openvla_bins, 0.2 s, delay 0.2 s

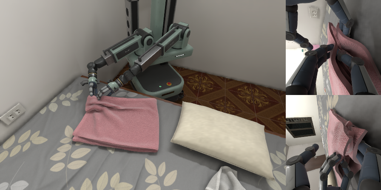R -328 16 938, 17 89 -42, -7 43 90, 76, tips 0 -47 146, 12 45 147, -12 47 147. L -287 19 953, -76 63 -14, 26 50 82, 0, tips 0 8 146, 12 -5 147, -12 -7 148. Camera 775, 1 -69 -73

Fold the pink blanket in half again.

128 127 126 128 128 128 178 128 126 128 128 130 128 128 130 128 129 125 125 121 120 136 0 128 128 128 128 128 128 128 128 128
